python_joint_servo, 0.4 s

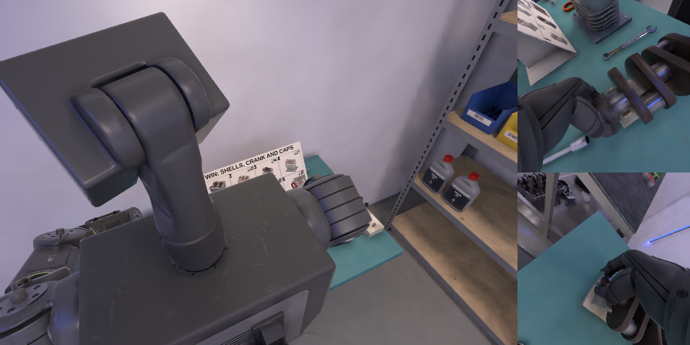R joints 28 -3 -92 76 24 -56 -3, 248 167 61, 9 -25 -97, 1 97 -25, 6, tips 13 30 103, 19 49 105, 8 49 105, -8 35 50, -18 33 46. L joints 58 19 -108 44 112 -57 -72, 458 170 58, -25 37 -89, 10 93 36, 26, tips 13 -12 104, 13 -64 105, 5 -37 56, -8 -34 51, -18 -33 46. Torso joints 909. Base. Camera -128 -4 976, 65 -26 -72, -41 -91 -4
right.servo_j([0.483, -0.051, -1.612, 1.325, 0.421, -0.976, -0.056])
right.gripper.move(0.006)
right.move_thumb(0.013, 0.030, 0.103)
right.move_index(0.019, 0.049, 0.105)
right.move_middle(0.008, 0.049, 0.105)
right.move_ring(-0.008, 0.035, 0.050)
right.move_little(-0.018, 0.033, 0.046)
left.servo_j([1.012, 0.324, -1.886, 0.762, 1.956, -0.995, -1.253])
left.gripper.move(0.026)
left.move_thumb(0.013, -0.012, 0.104)
left.move_index(0.013, -0.064, 0.105)
left.move_middle(0.005, -0.037, 0.056)
left.move_ring(-0.008, -0.034, 0.051)
left.move_little(-0.018, -0.033, 0.046)
torso.move(0.909)
base.move(0.000, 0.000, 0.000)

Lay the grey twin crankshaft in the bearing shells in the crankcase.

right.servo_j([0.487, -0.045, -1.608, 1.349, 0.424, -0.991, -0.051])
right.gripper.move(0.000)
right.move_thumb(0.018, 0.058, 0.088)
right.move_index(0.017, 0.031, 0.097)
right.move_middle(0.004, 0.034, 0.096)
right.move_ring(-0.008, 0.036, 0.047)
right.move_little(-0.018, 0.034, 0.044)
left.servo_j([1.021, 0.332, -1.888, 0.787, 1.952, -0.995, -1.238])
left.gripper.move(0.011)
left.move_thumb(0.015, -0.047, 0.094)
left.move_index(0.018, -0.027, 0.090)
left.move_middle(0.005, -0.037, 0.053)
left.move_ring(-0.008, -0.035, 0.047)
left.move_little(-0.018, -0.034, 0.043)
